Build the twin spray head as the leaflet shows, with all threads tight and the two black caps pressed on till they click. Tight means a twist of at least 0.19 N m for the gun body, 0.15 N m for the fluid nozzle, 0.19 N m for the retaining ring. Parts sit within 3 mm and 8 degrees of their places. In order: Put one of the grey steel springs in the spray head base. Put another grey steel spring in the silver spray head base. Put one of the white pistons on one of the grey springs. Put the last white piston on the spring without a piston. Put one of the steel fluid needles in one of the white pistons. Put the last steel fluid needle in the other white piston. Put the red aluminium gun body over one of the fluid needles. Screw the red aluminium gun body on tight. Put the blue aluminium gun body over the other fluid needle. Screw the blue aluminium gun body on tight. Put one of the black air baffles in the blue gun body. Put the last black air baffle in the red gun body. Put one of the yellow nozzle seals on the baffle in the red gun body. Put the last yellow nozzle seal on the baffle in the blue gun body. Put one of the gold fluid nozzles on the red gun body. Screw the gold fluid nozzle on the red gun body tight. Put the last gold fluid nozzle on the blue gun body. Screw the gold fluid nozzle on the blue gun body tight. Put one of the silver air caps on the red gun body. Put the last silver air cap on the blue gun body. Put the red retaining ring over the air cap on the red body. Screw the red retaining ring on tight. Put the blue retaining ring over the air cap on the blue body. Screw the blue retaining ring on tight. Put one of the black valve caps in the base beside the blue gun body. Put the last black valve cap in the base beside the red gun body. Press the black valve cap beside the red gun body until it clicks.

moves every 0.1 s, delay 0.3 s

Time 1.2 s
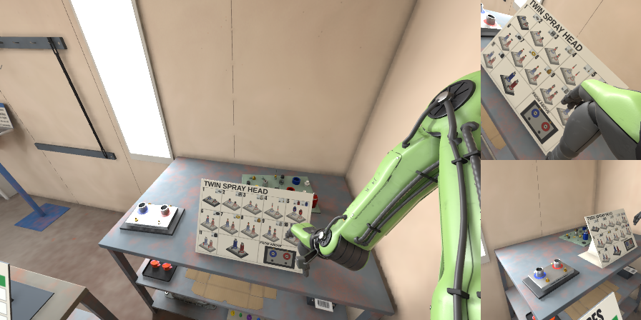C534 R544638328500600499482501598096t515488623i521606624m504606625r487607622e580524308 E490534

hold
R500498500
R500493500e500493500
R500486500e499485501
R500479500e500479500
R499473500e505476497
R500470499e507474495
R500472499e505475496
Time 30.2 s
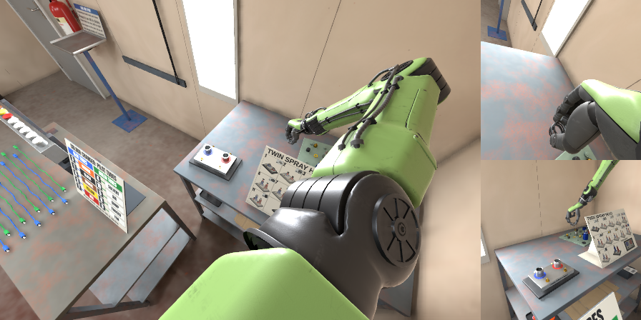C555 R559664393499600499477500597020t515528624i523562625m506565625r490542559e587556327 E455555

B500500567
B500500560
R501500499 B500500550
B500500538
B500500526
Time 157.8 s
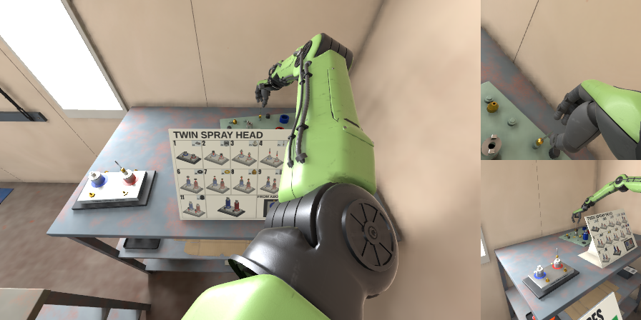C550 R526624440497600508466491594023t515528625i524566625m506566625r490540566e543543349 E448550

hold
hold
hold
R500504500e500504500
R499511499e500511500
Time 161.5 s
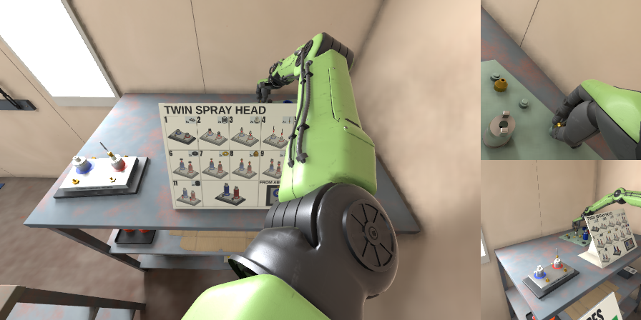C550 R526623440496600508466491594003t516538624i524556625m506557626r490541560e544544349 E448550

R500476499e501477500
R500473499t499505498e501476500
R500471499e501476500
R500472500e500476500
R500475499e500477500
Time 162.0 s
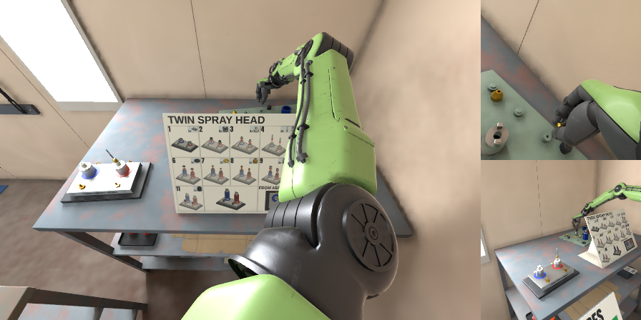C550 R525622440496600508466491594003t516538624i524556625m506557626r490541560e544544349 E448550

R499476498e500477500
R499476498e500477500
R500476499e500477500
R500476499t499506499r500500499e500477500
R500475499e500477500
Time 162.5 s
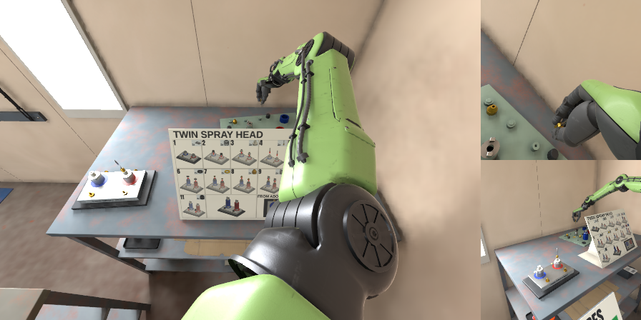C550 R525622440496600508465491593004t515538624i524556625m506557626r490541560e544544349 E448550

R500475499e500477500
R500475499e500477500
R500476499e500477500
R499476499e500477500
R499474498e501477500
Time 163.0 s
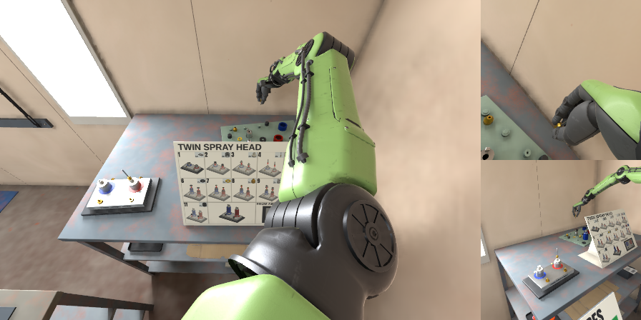C550 R525622440496600508465491593003t515538625i524556625m506557626r490541559e544544349 E448550

R500475499e501477500
R500474499t499507498e501477500
R500476499e500477500
R499476499r500501499e500477500
R500476498e500477500
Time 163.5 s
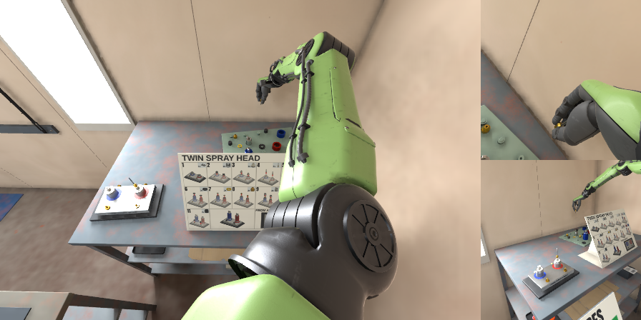C550 R525621440496600508465491593003t515538625i524556625m506557626r490541559e544544349 E448550

R500475499e501477500
R500475499i500497499e500477500
R500476499m500495498e500477500
R499478499e500477500
R500482499e500478500
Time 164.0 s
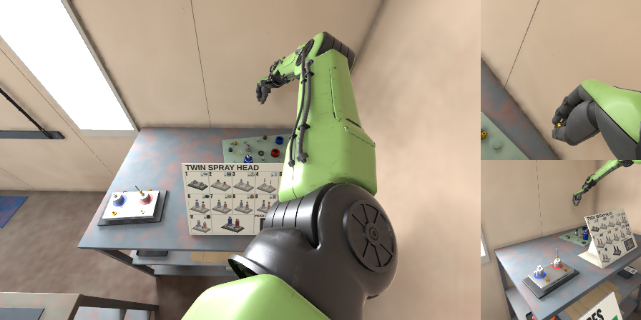C550 R526622440496600508465491593003t515538625i524556625m506557626r490542558e544544349 E448550

R500486499e500483500
R500491499e500490500
hold
hold
hold
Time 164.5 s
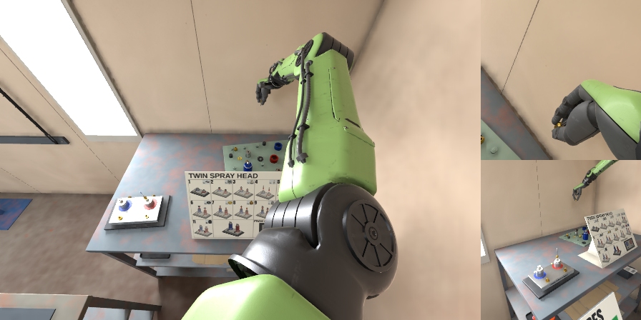C550 R526623440497600508466491594003t515538625i524556625m506557626r490542558e544544349 E448550

hold
hold
B497500500
B486500500
B472500500
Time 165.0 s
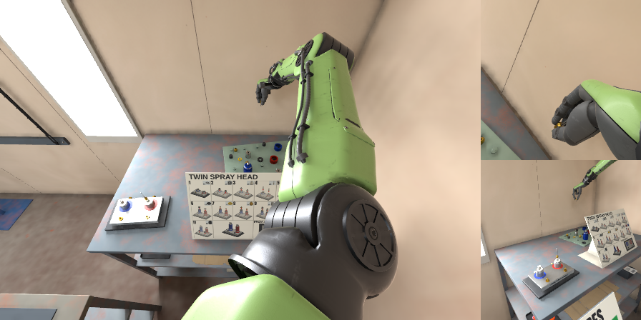C550 R525623440496600508466491594003t515538625i524556625m506557626r490542558e544544349 E448550

B462500500
B464500500
R503497497 B476500499
B491500502
Rt500507497r500500499 B501500509
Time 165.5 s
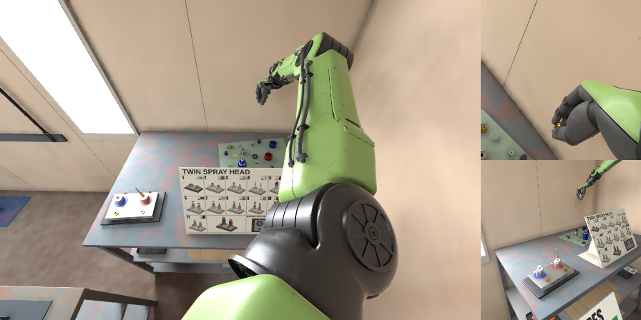C550 R526623440497600508466491594003t515538625i524556625m506557626r490542558e542544350 E448550

B504500520
R496500501 B503500531
R500497497 B503500540
B504500549
R499499499 B505500557
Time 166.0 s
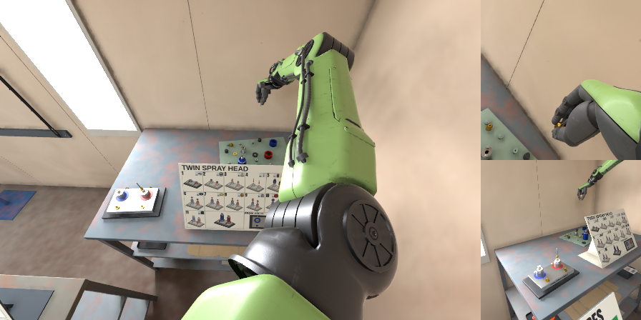C551 R526623439497600508466491594003t515538624i524556625m506557626r490542557e546544347 E448550

B505500565
R496502502 B506500572
B506500577
B507501581
R499498498 B507501583
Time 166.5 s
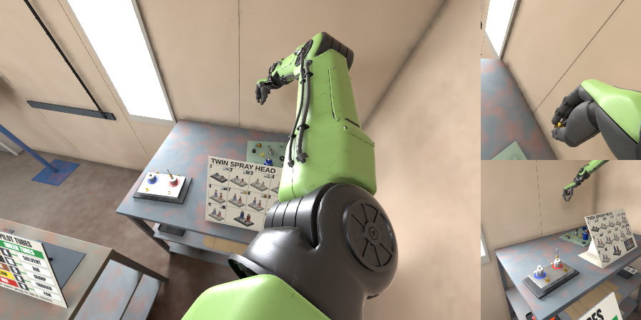C550 R525623440496600508466491594003t515538624i524556625m506557626r490542557e547544347 E448550

B507501585
B506501583
B506501582
Rt501506498m500495497 B507501580
R501498498 B507501577
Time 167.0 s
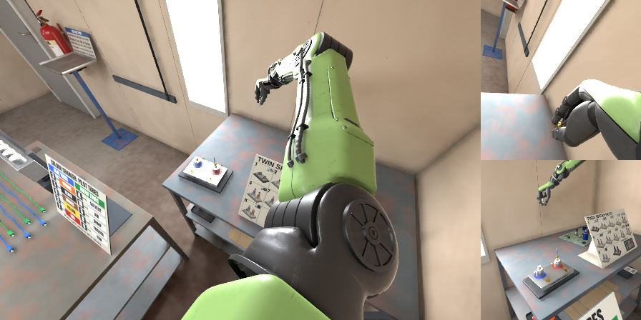C550 R524623440496600508466491594003t515538624i524556625m506557626r490542557e547544347 E448550

B506501571
B505500563
B504500556
R503499499 B504500548
B503500539
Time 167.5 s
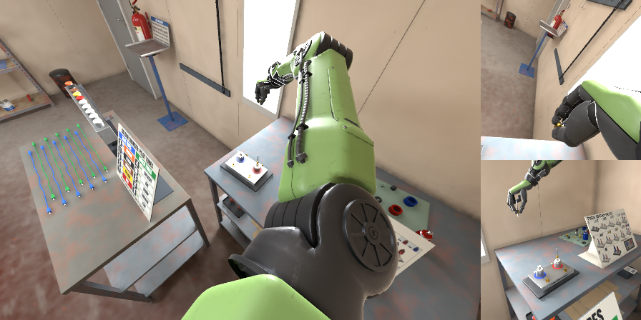C550 R525623440497600508466491594003t516538624i524556625m506556625r490542557e547544348 E448550

B502500529
R501500499 B501500519
R502499499
R503499499
hold
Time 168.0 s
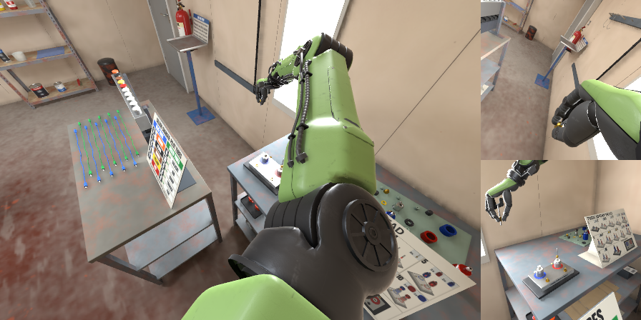C550 R525623440497600508466491594003t516538624i524556625m506556625r490542557e544544348 E448550

hold
hold
hold
R502502498
R506505495500499500500
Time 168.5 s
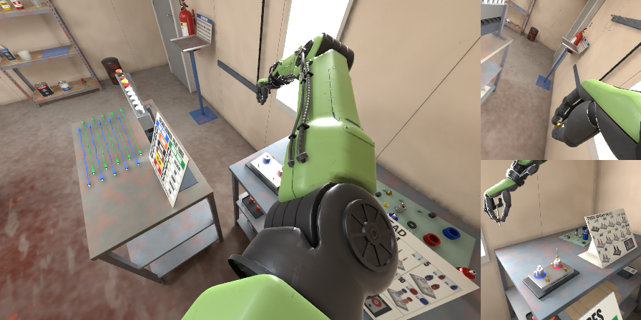C550 R525623440496600508466491594003t516538624i524556625m506556625r490542557e543544349 E448550

R511509491500498499500
R513513489499497499500
R515516486499496499500
R515519484499495499500
R514519482500495499500
